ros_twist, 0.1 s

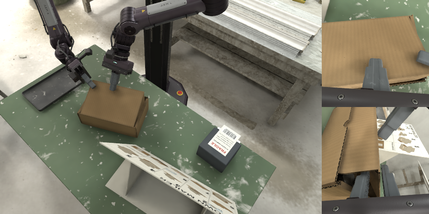R 539 -135 933, 55 81 -18, 31 0 95, 19. L 543 -48 958, 55 -14 -83, -25 -97 0, 0. Base. Camera 1128 254 1690, -59 -10 -80, -21 98 3

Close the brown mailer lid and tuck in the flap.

right_twist: {linear: {x: 0.004, y: -0.139, z: 0.003}, angular: {x: 0.00, y: 0.00, z: 0.00}}
right_gripper: {position: 0.016}
left_twist: {linear: {x: 0.000, y: 0.003, z: -0.001}, angular: {x: 0.00, y: 0.00, z: 0.00}}
left_gripper: {position: 0.000}
cmd_vel: {linear: {x: 0.000, y: 0.000}, angular: {z: 0.00}}
